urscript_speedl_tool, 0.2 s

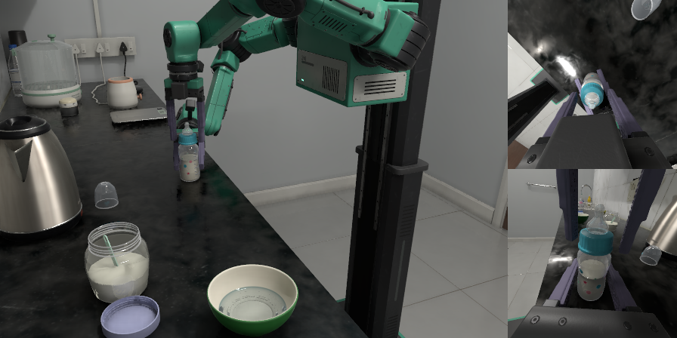R -157 396 991, 11 24 -97, -99 0 -11, 47. L -159 330 1009, 0 100 0, -98 1 20, 58. Camera 441, 0 38 92, 100 0 0

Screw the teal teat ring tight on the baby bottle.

speedl(in_tool([0.000, 0.000, 0.000, 0.00, 0.00, 0.00]), a=5) # right
rq_move(120) # right
speedl(in_tool([0.002, 0.000, -0.002, -0.01, 0.00, -0.70]), a=5) # left
rq_move(69) # left
